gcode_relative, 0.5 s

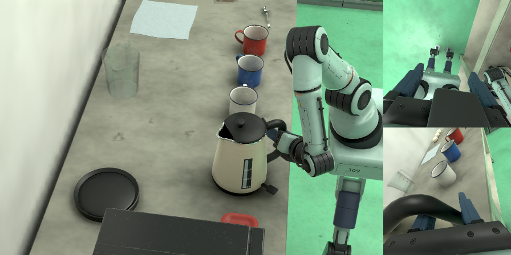R 46 -362 111, -79 -46 -39, -27 85 -45, 47. L 296 -30 369, 0 0 -100, 0 -100 0, 94. Camera 1352 -450 1407, -70 -9 -71, -14 99 2

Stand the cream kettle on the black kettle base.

T1 G91 G1 X-0.3 Y-0.2 Z12.2 A-0.8 B0.8 C0.1 S38.9
